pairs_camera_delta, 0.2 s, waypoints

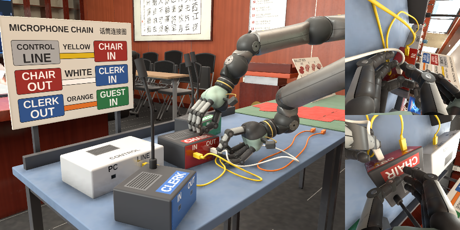R 83 45 963, -51 86 -7, -72 -47 -51, 3, tips 0 -11 144, 23 10 147, 0 10 147, -23 10 147. L 146 102 921, -91 36 -21, -29 -91 -29, 2, tips 0 3 142, 23 -26 147, 0 -17 149, -23 19 112. Base. Camera 1135, 0 -97 -22

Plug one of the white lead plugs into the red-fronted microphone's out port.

R: position x=+1 y=+6 z=+1 rotation rx=+0.0 ry=-0.1 rz=-0.5 grip=+11 thumb thumb_x=+0 thumb_y=-11 thumb_z=+4 index index_x=+0 index_y=+0 index_z=+0 middle middle_x=+0 middle_y=+0 middle_z=+0 ring ring_x=+0 ring_y=+0 ring_z=+0 | L: position x=-7 y=-2 z=+6 rotation rx=+0.0 ry=-0.2 rz=+0.2 grip=-2 thumb thumb_x=+0 thumb_y=+2 thumb_z=-3 index index_x=+0 index_y=+0 index_z=+0 middle middle_x=+0 middle_y=+11 middle_z=-3 ring ring_x=+0 ring_y=+0 ring_z=+0 | base forward=+0 left=+0 turn_left=-0.1
